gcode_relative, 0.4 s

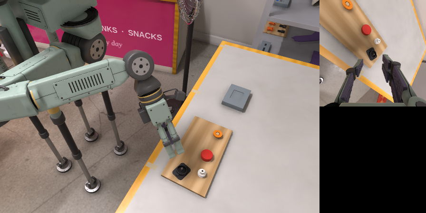R 631 -139 99, 49 -17 -85, 62 -62 48, 50. Base. Camera 782 -467 664, -33 58 -74, 87 49 -1

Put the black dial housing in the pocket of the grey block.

G91 G1 X9.2 Y-3.4 Z-9.3 A2.2 B6.0 C-0.1 S45.5
